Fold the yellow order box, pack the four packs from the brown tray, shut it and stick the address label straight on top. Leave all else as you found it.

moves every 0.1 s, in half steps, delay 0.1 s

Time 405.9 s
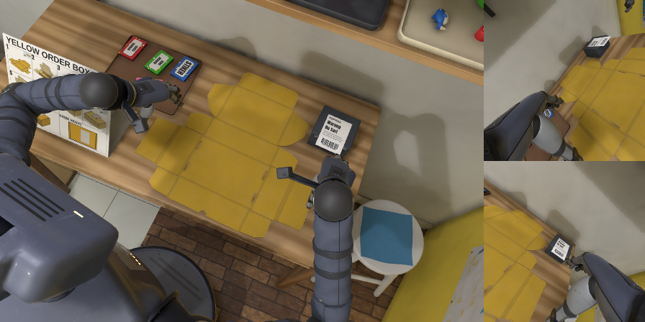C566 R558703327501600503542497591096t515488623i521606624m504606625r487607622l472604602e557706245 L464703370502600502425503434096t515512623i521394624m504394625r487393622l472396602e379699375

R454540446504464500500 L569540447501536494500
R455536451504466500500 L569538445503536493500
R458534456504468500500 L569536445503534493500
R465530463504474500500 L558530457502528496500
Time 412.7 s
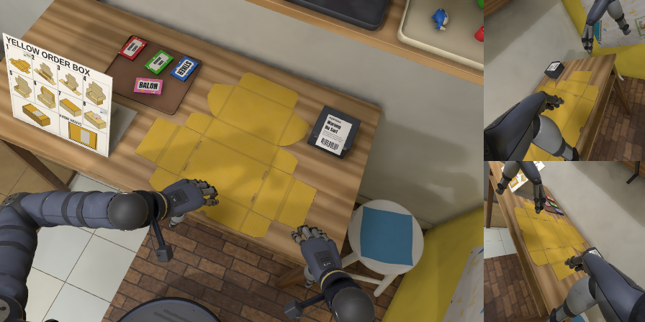C566 R549716286498600509479491597096t515488623i521606624m504606625r487607622l472604602e578711195 L484715313508600505416509447096t515512623i521394624m504394625r487393622l472396602e390708308

hold
L503500501
hold
hold
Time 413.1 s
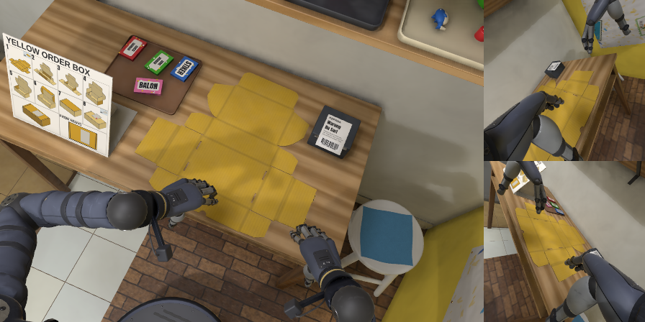C566 R549716287498600509478491597096t515488623i521606624m504606625r487607622l472604602e579711196 L484715313508600505416509447096t515512623i521394624m504394625r487393622l472396602e390708308

hold
hold
Lt501500500i500499500
Lt520488503i501493497m500496500r500499500
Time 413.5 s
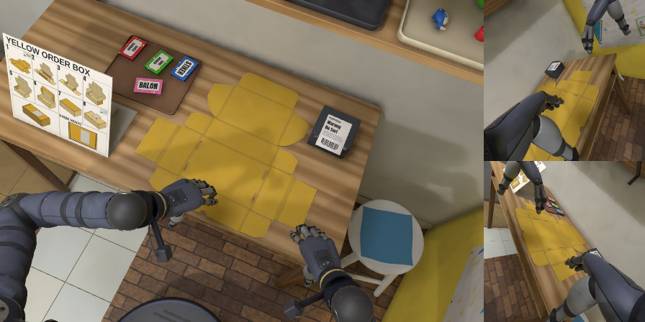C566 R549716287498600509478491597096t515488623i521606624m504606625r487607622l472604602e579711196 L484715313508600505416509446096t515512623i521394624m504394625r487393622l472396602e390708308

Lt550458495i502483492m500486497r499491497l499498499
Lt558429477i504469479m500466488r498484494l495492495
Lt534412458i505470478m500466485r496471483l491486489
Lt494422456m500472482l490486486
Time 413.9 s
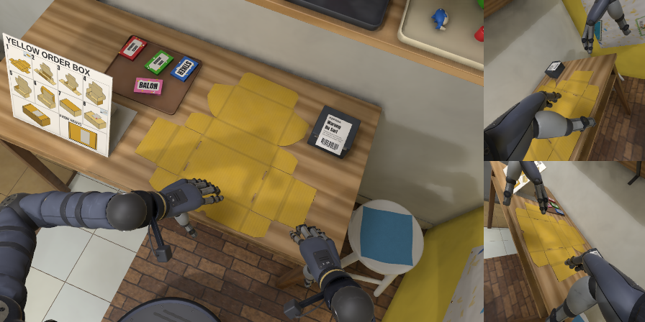C566 R549716287498600509478491597096t515488623i521606624m504606625r487607622l472604602e579711196 L484715313508600505416509446075t573460612i524373613m504368619r486380617l469391599e390708308

Lt478452471m501485487r498485489l493491490
Lt482481490i500498498
Lt493498502i501504503m500509508r499501501
Lt494508511i501514512m500559524r501527515l500508506
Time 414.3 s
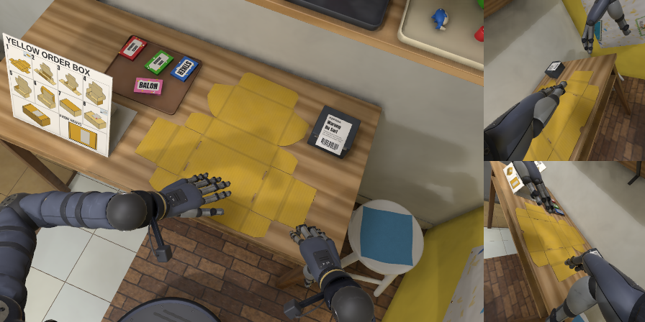C566 R549716287498600509478491597096t515488623i521606624m504606625r487607622l472604602e579711196 L484715313508600505416509446030t560398575i527360601m505348603r483360603l461382591e390708308

Lt488515516i502524517m500602498r504580510l507548514
Lt479519515i502520513m501594454r507597469l515577489
Lt480513508m505551439r506568442l515567458
Lt487508502i500509504r503524450l513531453
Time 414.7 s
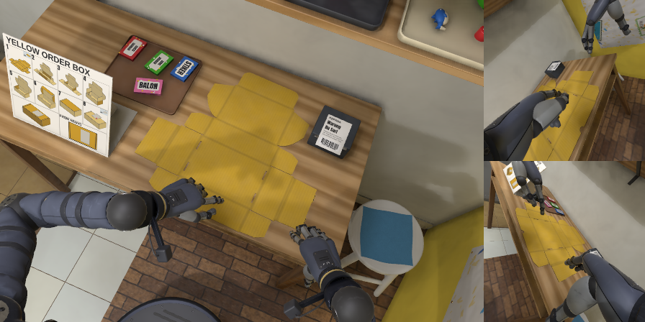C566 R549716287498600509478491597096t515488623i521606624m504606625r487607622l472604602e579711196 L484715313508600505416509446000t542415593i529383618m506457589r489455597l469450596e390708308

Lt495504500l505504474
Lt499503500m499499496r500500494l501500493
Rt501500500i500501500 Lt500503502r500499495l500499495
Rt520512503i501507497m500504500r500501500 Lt500502501
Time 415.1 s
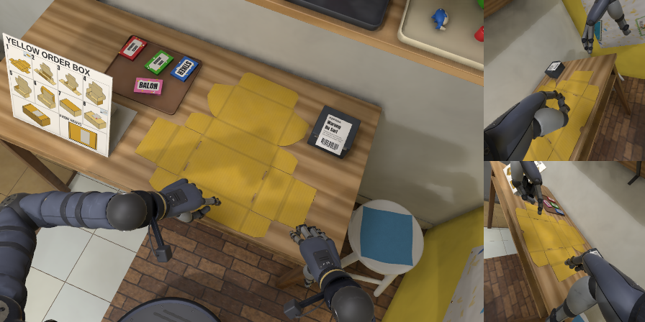C566 R549716287498600509478491597096t515488623i521606624m504606625r487607622l472604602e579711196 L484715313508600505416509446000t533420594i529390621m505460564r490463562l478463558e390708308

Rt550542495i502517492m500514497r499509497l499502499
Rt558571477i504531479m500534488r498516493l495508495 Lt499500500
Rt534588458i505530478m500534485r496530483l491514489
Rt494578456m500528482r496523485l490515486
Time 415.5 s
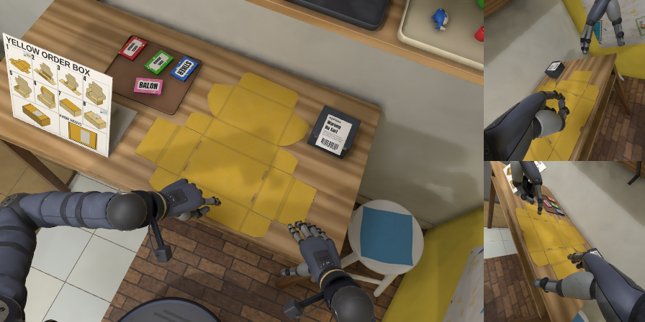C566 R549716287498600509478491597074t573540612i524627613m504632619r486619617l469609599e579711196 L484715313508600505416509446000t533422595i529390621m505459564r490463558l478463555e390708308

Rt478548471i502509491m501515487r497519484l493509490
Rt482519490i500502498l497504495
Rt493502502i501497503m500491508r500503497
Rt494492511i502487511m500441524r501475517l500491506
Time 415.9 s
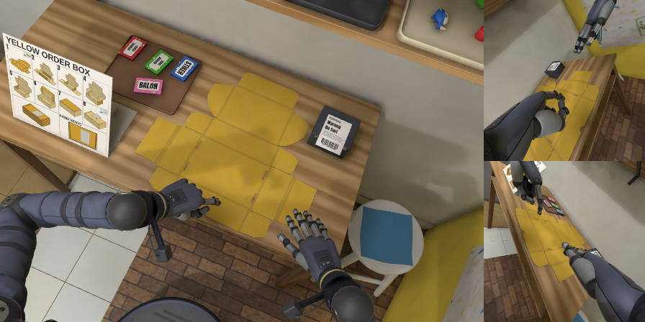C566 R549716287498600509478491597029t560602575i526640601m505652603r482643599l461619590e579711196 L484715313508600505416509446000t532422595i529390621m505459564r490463558l478463555e390708308

Rt488485516i502478516m500398498r505419515l507452514
Rt479481514i502482512m501406454r507398475l515423490
Rt480485508i501484509m505449439r506427440l514433458
Ri500490505r503474446l514469453
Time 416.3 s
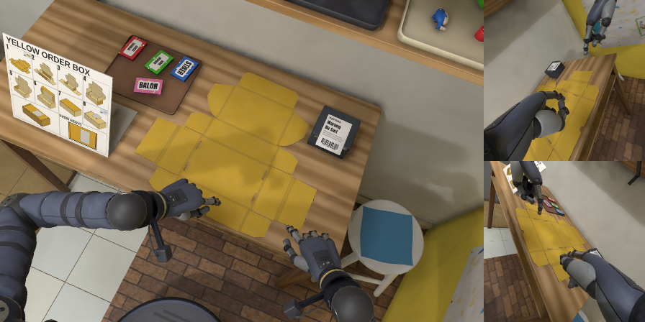C566 R549716287498600509478491597000t542585593i529619617m506543589r489546599l468550596e579711196 L484715313508600505416509446000t532422595i529390621m505459564r490463558l478463555e390708308

Rm499500487l506497472
Rt499497501i500497501m500501496l501501490
R501504508l500500497 L494502508
R505516534497498499500m500500499l500500498 L475514541499494503500
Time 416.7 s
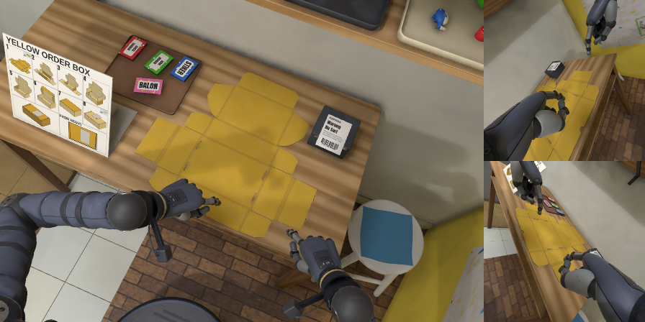C566 R549716287498600509478491597000t533579594i529610621m506540564r490537559l479538556e579711196 L484715313508600505416509447000t532422595i529390621m505459564r490463558l478463555e390708308

R509530562496498499500t499500500l500500499 L456526575497490503500
R509536575496498499500 L451530589497488503500
R509534575496498499500 L452530588499488503500
R512532572497498499500 L451528585499488503500
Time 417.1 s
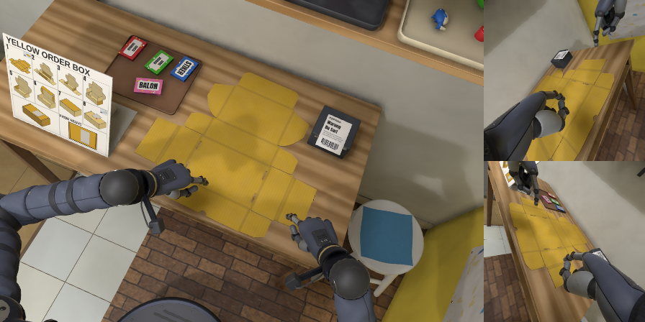C566 R551722300499600505476495597000t533578595i529610621m506540564r490537559l478537555e577713206 L475721329505600503420506440000t532422595i529390621m505459564r490463558l478463555e381706306

R512532570497496499500 L451526583499488503500
R511534574497496499500 L449528585499488503500
R513534575497498499500 L449530590497488503500
R517532572497498499500 L449532592497488503500
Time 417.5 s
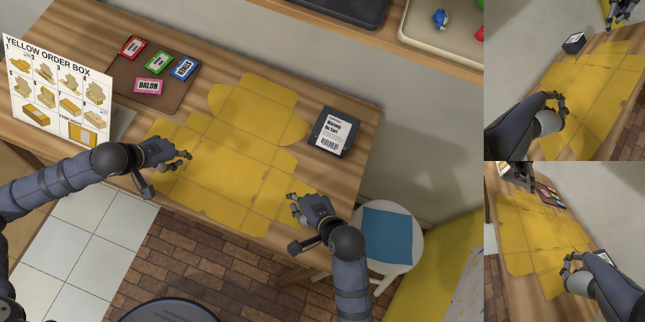C566 R554730316499600502474498596000t532578594i529610621m506540564r490537559l478537555e574714220 L464727348503600502426503433000t532422595i529390621m505459564r490463558l478463555e373702304

R522530569497498499500 L454532592499488503500
R527530567499500498500 L465530595501490502500
R529528564 L480528595501492502500
R530522554 L499530590
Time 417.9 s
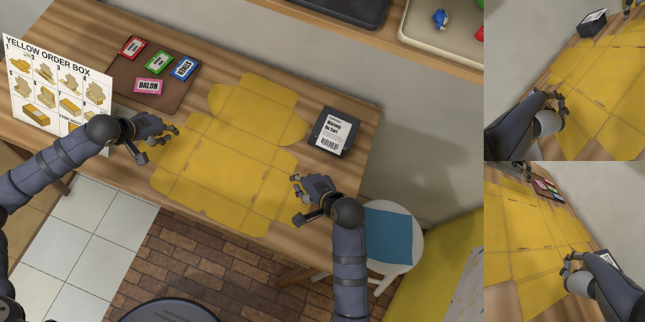C566 R559737332500600500473500596000t532578594i529610621m506540564r490537559l478537555e570713233 L455734369501600500431500427000t532422595i529390621m505459564r490463558l478463555e373701305

R530516541 L516532583501498502500
R527512531 L518526564
R518508524 L513516540
R508504512 L505506517
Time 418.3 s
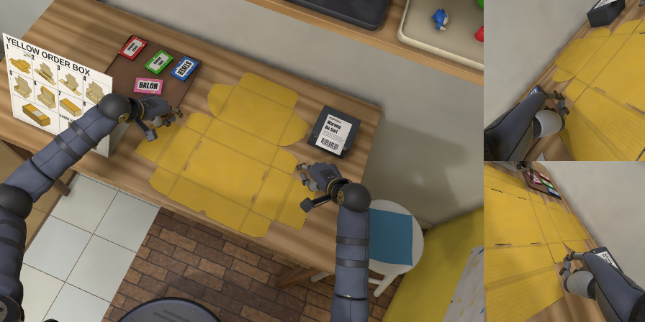C566 R565740340500600500473500596000t532578594i529610621m506540564r490537559l478537555e568710241 L457740386500600499432499426000t532422595i529390621m505459564r490463558l478463555e385701311

L501500504
hold
hold
hold
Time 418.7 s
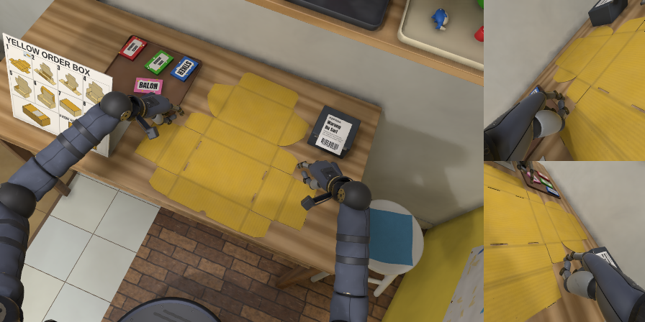C566 R565741341500600500473500596000t532578594i529610621m506540564r490537559l478537555e568709242 L457741387500600500432500426000t532422595i529390621m505459564r490463558l478463555e387701312

R500504500 L502504499
R499524498 L500522500499498498500
R499544498498498501500 L498540501
R499544498 L498540501
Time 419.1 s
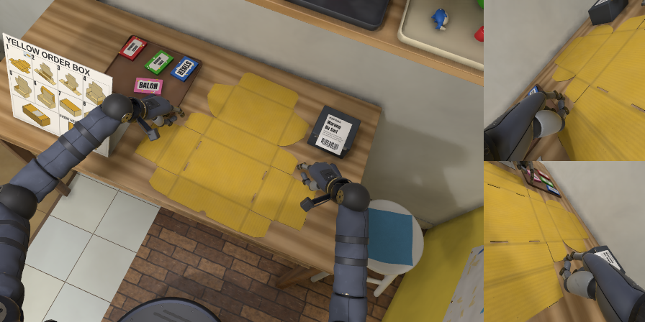C566 R565744341500600500473500596000t532578594i529610621m506540564r490537559l478537555e568710242 L458744387500600500433500426000t532422595i529390621m505459564r490463558l478463555e387702312

R497530497 L499532496
R489516487 L496518482
R482504476 L493508464
R475500462 L484502450
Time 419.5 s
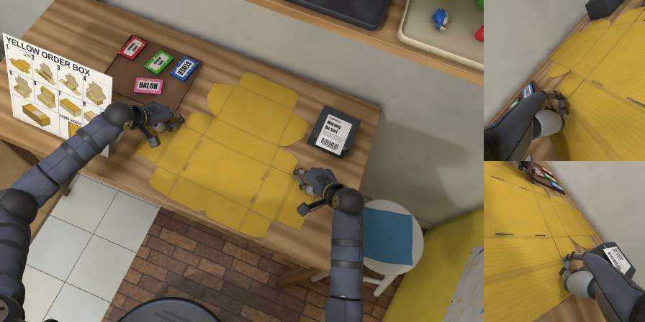C566 R564750339500600500472500596000t532578594i529611621m506540564r490537559l478537555e566713240 L457750384501600500433500426000t532422595i529389621m505459564r490463558l478463555e387705309

R474500450 L476500443
R474500445 L471500440500500500500
R477500447i501499500 L471500442i502502501e445492471
R488500447 L477500440
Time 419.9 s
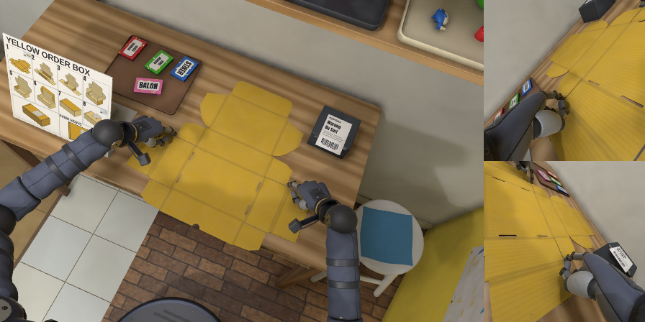C566 R558750329500600500472500596000t532578594i528610621m506540564r490537559l478537555e568717230 L452750372501600501434501425000t532422595i528389621m505459564r490463558l478463555e376706303

R502498447 L488500437
R515498447 L505500436
R524498448 L519500440
R524498457 L527502447
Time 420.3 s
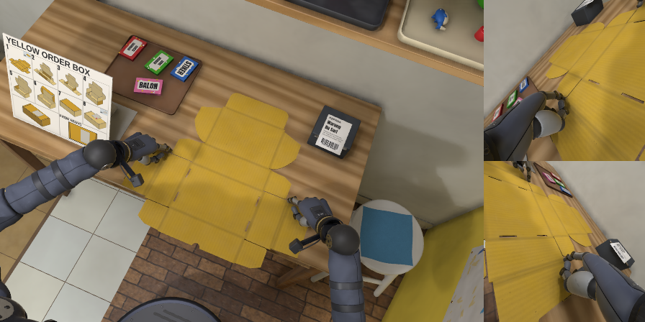C566 R559749317500600500472500596000t532578594i529609621m506540564r490537559l478537555e571718219 L450750358501600501434501425000t532422595i529390621m505459564r490463558l478463555e367705297

R523500466i500501500 L532502456
R519502473 L526502469
R517502480e502500480 L518502478
R509502489 L510500486
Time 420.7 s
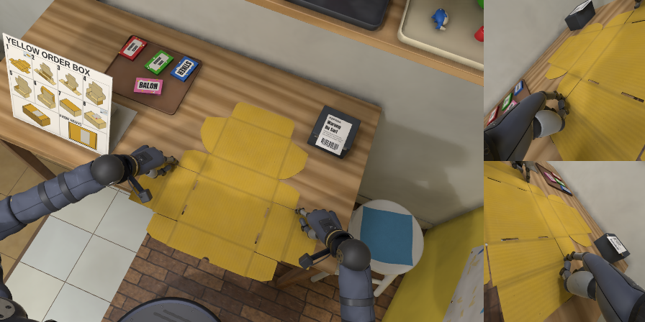C566 R564749309500600500472500596000t532578594i529611621m506540564r490537559l478537555e574716210 L456750350501600501434501425000t532422595i528391622m505459564r490463558l478463555e368708295

R503496497i500499501 L503498497
R501468502502500499500i500498501 L501478510
R496446499507498502500 L503458516500502500500i501499500
R465464475516496505500i500499500 L518452505500512500500
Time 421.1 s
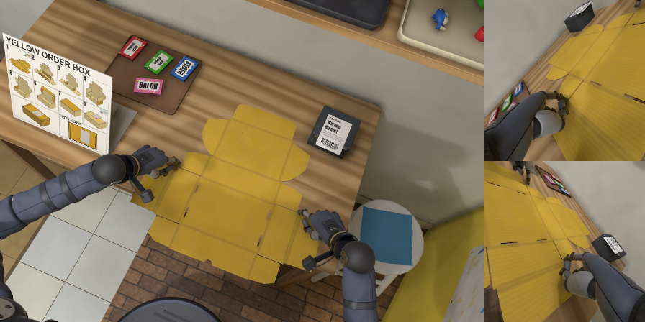C566 R565745309500600502472498596000t532578594i529610622m506540564r490537559l478537555e575716209 L457747350501600500433501426000t532422595i529391622m505459564r490463558l478463555e368708296

R432498450526494509500i500501500 L536460489500522500500i499499500
R420512439528494510500 L549476476500528500500
R424514438528494510500 L554488472500532500500
R425516442529494512500 L555494474500534500500
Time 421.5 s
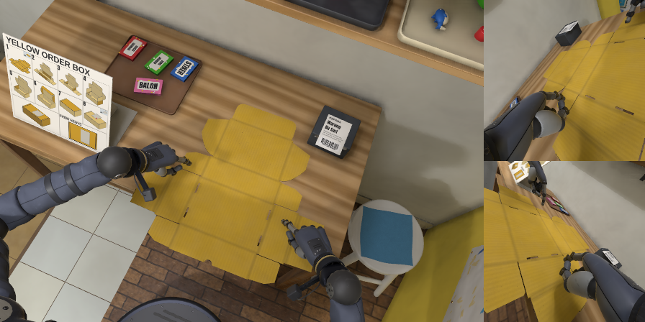C566 R550743299493598520469479593000t532578594i529610622m506540564r490537559l478537555e572718194 L466740347501600500421501438000t532422595i529390622m505459564r490463558l478463555e373706301

R424518444529494512500e449510405 L557496474500534500500
R422520445528494510500e444504411 L557496474500534500500
R419522444526494511500e451494417 L555494474500532500500
R419524442522492510500 L555494474500532500500
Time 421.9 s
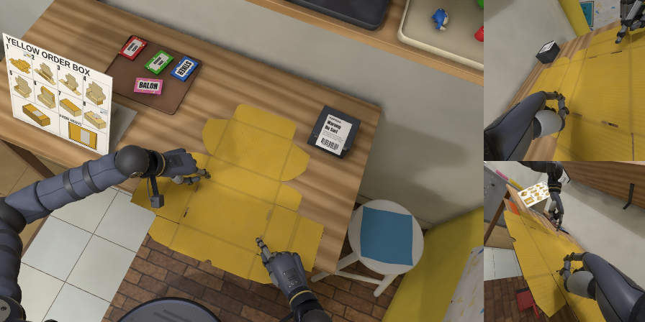C566 R533747288484590540467457584000t532578594i529610622m506540564r490537559l478537555e561720173 L478739341500600500408500461000t532422595i529390622m505459564r490463558l478463555e381707305

R421526441517492507500 L553496475500534500500
R425528442512494505500 L553500475499534498500
R427530443510494505500 L551504475499532498500
R436542449508492506500 L541518483500528500500
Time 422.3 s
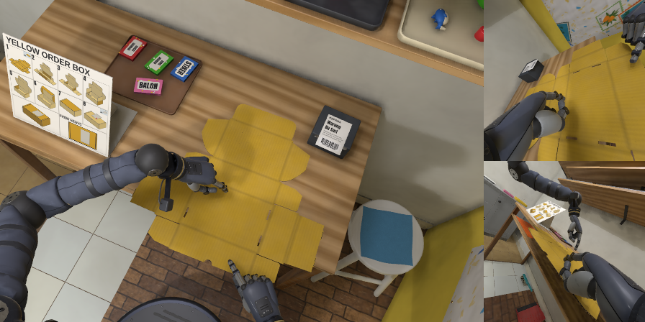C566 R515752275478584550466445576000t532578594i529610622m506540564r490537559l478537555e554715158 L490738335500600500401500486000t532422595i529390622m505459564r490463558l478463555e391707309

R450556461506494505500 L531530492500524500500
R476560483 L518532498500518500500
R496552501 L506526500500510500500
R504530505500498500500 L500516500
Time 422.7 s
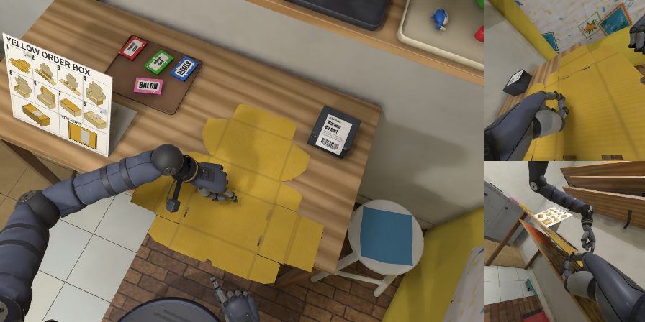C566 R506764269475581553465442573000t532578594i529610622m506540564r490537559l478537555e561711159 L496744334500600500400500502000t532422595i529390622m505459564r490463558l478463555e398709310

L500504500
R500500500
hold
R501500504 L500502500
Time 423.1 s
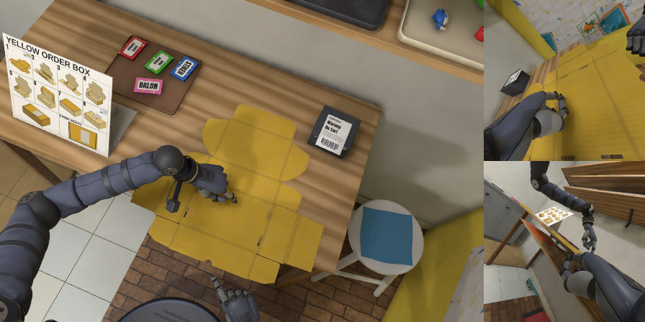C566 R507766269474581552464442573000t532578594i529610622m506540564r490537559l478537555e566711164 L496745334500600500400500503000t532422595i529390622m505459564r490463558l478463555e398709310

R505500517 L498512501
R512500530500498500500 L499524503
R514498538500496500500 L497530505500498500500
R513494536 L499530504500496500500
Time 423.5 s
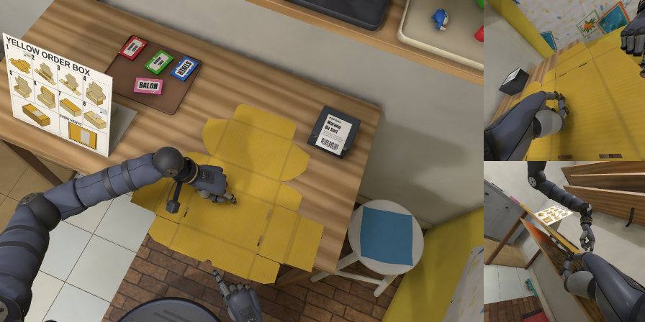C566 R509766274474581552463442572000t532578594i529610622m506540564r490537559l478537555e566712166 L495749334500600500400500502000t532422595i529390622m505459564r490463558l478463555e398710309

R508474527500498500500 L499520503i500501500
R504450520
R504440520497498499500 L497516499
R507440523492496496500 Li501505502
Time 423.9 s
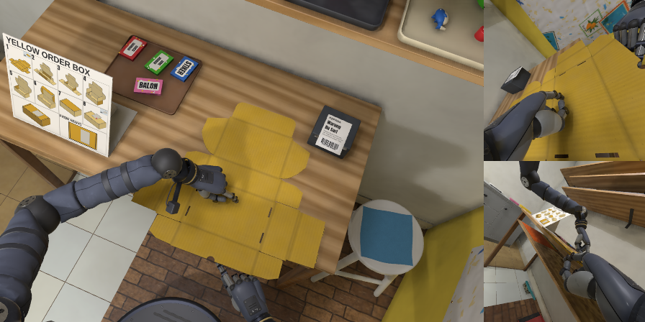C566 R510759278473581552463441572000t532578594i529610622m506540564r490537559l478537554e566714168 L496750335503600500400503500000t532422595i527386620m505459564r490463558l478463555e398711308

R514444531487492493500e467530508 L497520497500502506500i502506502
R520448538484490490500e488530535
R525452545482490489500 Li503508503
R526456550479490488500l499501501 Li504508503
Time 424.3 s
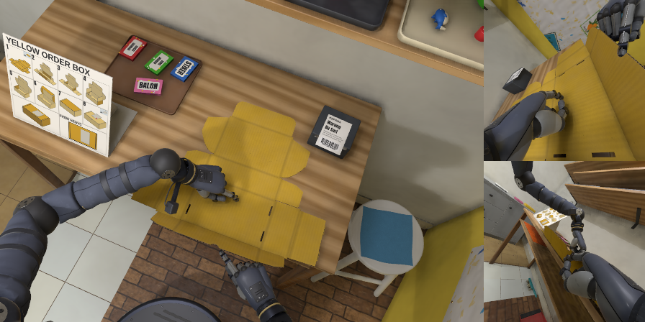C566 R513748284475586544457449575000t532578594i529610622m506540564r490537559l479537554e559719169 L496750335505600500400505500000t532422595i526385619m505459564r490463558l478463555e397711308

R526466557479488486500
R526476561476488484500 Li504509503
R526490563474488483500 Li505509503
R524500555476488483500i499499500 Li504509503
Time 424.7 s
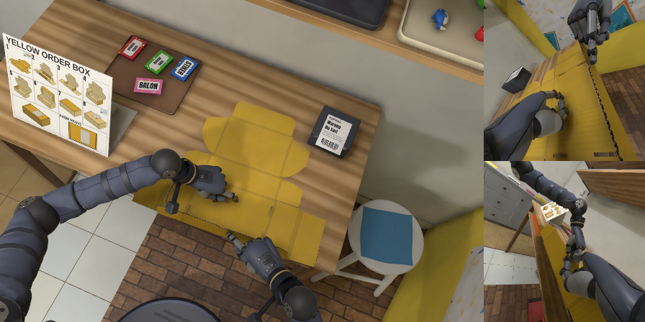C566 R519742295481594527446467578000t532578594i530609622m506540564r490537559l478538555e565723188 L496750335504600500400504500000t532422595i528386619m505459564r490463558l478463555e397711308

R515504535484492488500
R506504506495498497500i497500499l501500500 Li503512504
R502504460513508508500i497501499 Li503513505
R506508418524516517500
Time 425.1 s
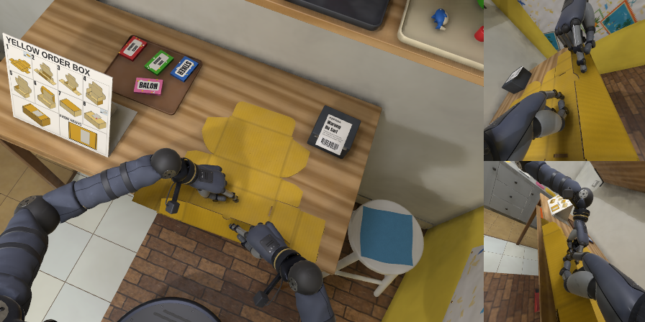C566 R521742300485597520441475577000t532578594i530610621m506540564r490537559l478538555e568722202 L496750335504600500400504500000t532422595i529386619m505459564r490463558l478463555e397711308

R519510406521516514500i497500500e509452350 Li502511504
R534514414510516505500i499500500 L496514493i502513504
R542514422495518497500i501499501r500501499
R550512425482518491500 Li501512504
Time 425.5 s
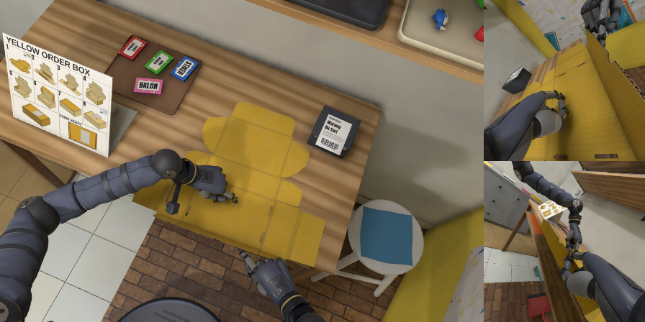C566 R526745280481593533454462580000t532578594i528611621m506540564r490537559l478538555e570713173 L496750335504600500400504500000t532422595i530389621m505459564r490463558l478463555e397711308

R566512437482514491500
R582512453487510493500e534416462 Li500512504
R557508476492504496500e524444482 Li500513504
R521504493 Li499513504
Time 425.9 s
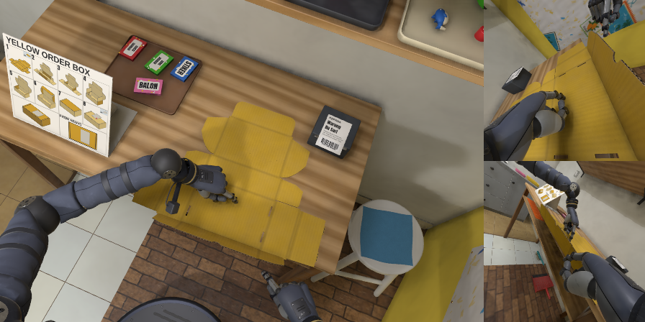C566 R541747268489596525460473588000t532578594i529610622m506540564r490538558l478538555e575697160 L496750335504600500400504500000t532422595i530389621m505459564r490463558l478463555e397711308

hold
R498500501
R501500502 Li499513504
R517504522498494501500
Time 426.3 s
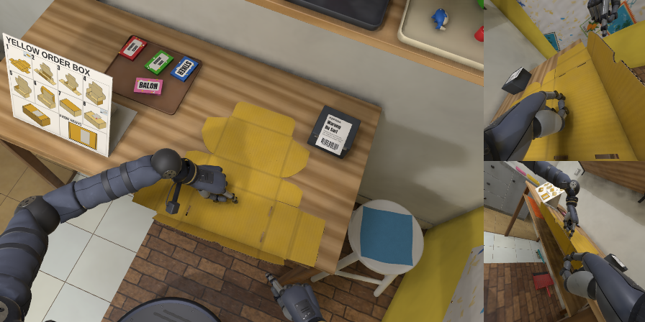C566 R542747267489597524460474588000t532578594i529610622m506540564r490538558l478538555e576694160 L496750335504600500400504500000t532422595i530390621m505459564r490463558l478463555e398711308

R537508545498488501500
R545498557497476499500e538502568 Li499513504
R540486559499466498500
R528478562501460502500
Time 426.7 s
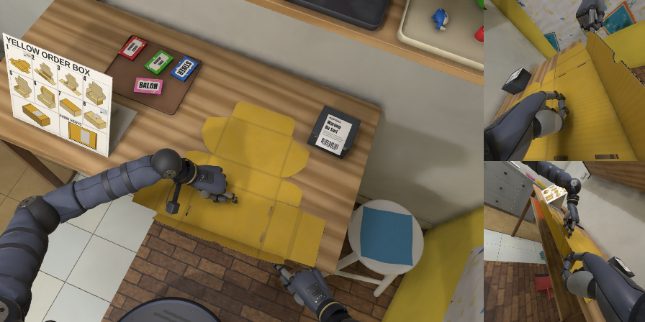C566 R550747277487597521448476582000t532578594i529609622m506540564r490538558l478538555e582693170 L496750335504600500400504501000t532422595i529390621m505459564r490463558l478463555e397711308

R517476568501458502500 Li499513503
R503476575500458500500
R488478575500458500500i499502499
R470484570500456500500
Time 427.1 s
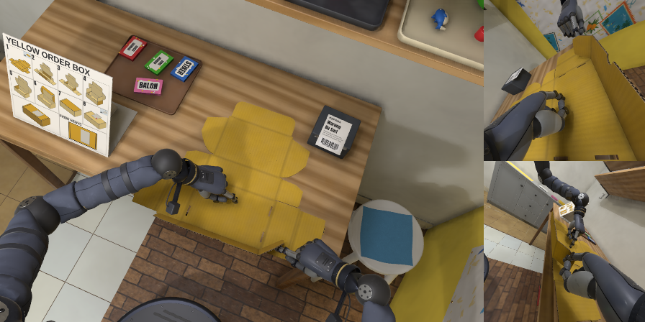C566 R552743291480597515425475561000t532578594i529608622m506540564r490538558l478538555e584703190 L496750335504600500400504501000t532422595i529390621m505459564r490463558l478463555e398711308

R456488560500454500500i499504498
R445494545500452500500
R437502533500450500500 Li499513504
R434516517500450500500i501503499
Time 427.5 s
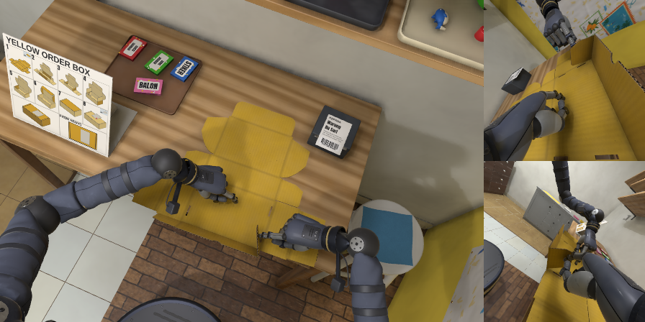C566 R542741302476597507408475529000t532578594i528609621m506540564r490538558l478538555e580709215 L496750335504600500400504501000t532422595i529390621m505459564r490463558l478463555e398711308

R438526503500452500500
R460520498500468500500
R490508503
R529502524501504502500
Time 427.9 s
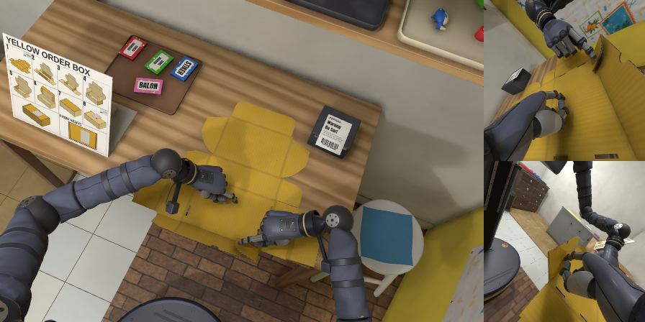C566 R531745303474597500403474501000t532578594i529612621m506540564r490538558l478538555e574711229 L496750335504600500400504501000t532422595i529390621m505459564r490463558l478463555e397711308

R557500547501512504500i500499500
R576500549500522506500i500499501
R587500542501530508500i500499501
R592502534504538511500i500499501 L493516498
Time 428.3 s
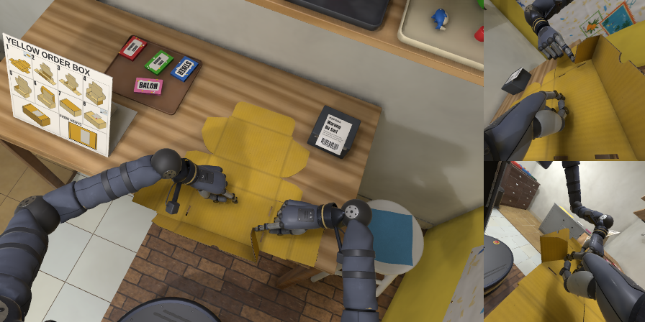C566 R544745312471596503405470513000t532578594i529611621m506540564r490538558l478538555e574709234 L496750335504600500400504501000t532422595i529390621m505459564r490463558l478463555e398711308

R591504530507542515500 L493514498
R583506530509544516500i500499500 L494494494501502508500
R572506534510544518500 L492474488501506508500i499514504
R565506532512544517500 L490470474500510506500
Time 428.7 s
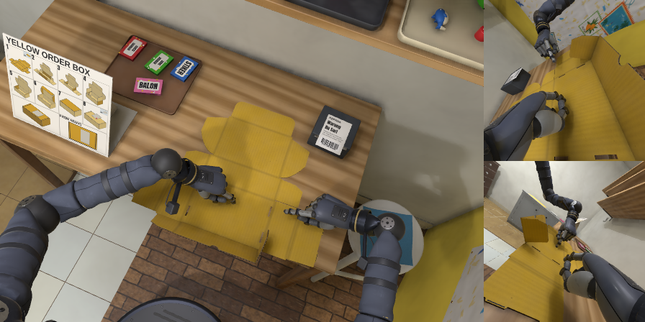C566 R563745320463591519418458540000t532578594i529610622m506540564r490538558l478538555e575708232 L496748334502600500400502502000t532422595i528399624m505459564r490463558l478463555e397711308

R561506533514544519500 L489478457501512504500i500494499
R551506547515540520500 L485492446501512502500i501490497
R537510564517534520500 L484500444500512500500i501490497
R520512569516526516500 L487508458498510501500i501493498
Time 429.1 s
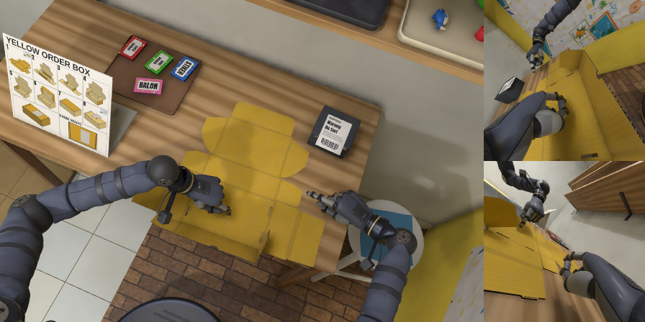C566 R576746330458581540442442557000t532578594i529610621m506540564r490538558l478538555e573710232 L493745324501600501401501510000t532422595i528395623m505459564r490463558l478463555e394710308

R506512565514516510500 L491514471498508501500i500496499
R500510561513510508500 L492516475500506500500
R498506540508506506500 L494512481
R497502518
